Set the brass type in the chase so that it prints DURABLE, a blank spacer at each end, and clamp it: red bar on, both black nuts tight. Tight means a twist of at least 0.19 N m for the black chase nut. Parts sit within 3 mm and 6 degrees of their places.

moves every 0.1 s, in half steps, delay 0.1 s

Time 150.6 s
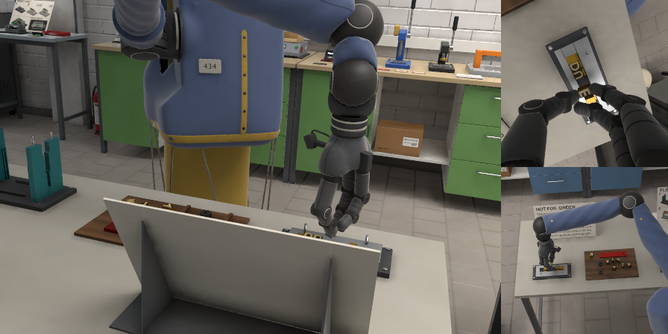C520 R548600455502600508570493571002t500481676i515517680m485493664e450484497

R514498498
hold
hold
R496504503497498496500
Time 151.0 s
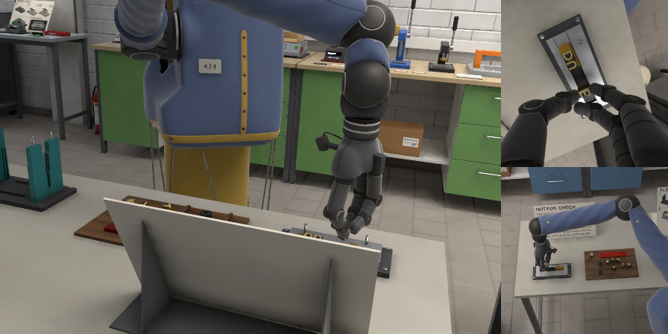C520 R549600454503600508571493570002t500481676i515517680m485493664e451485497

R495512502495498491500
R492518503495498488500
R495520502495500487500
R498518504
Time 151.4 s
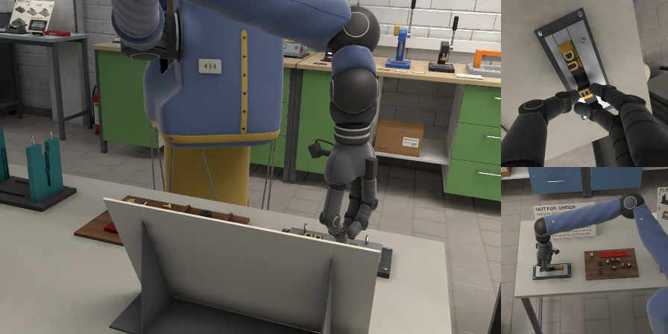C520 R548604454510599505570490571002t500481676i515517680m485493664e441488494

R501516503
R508506502
R513500500
R516496499
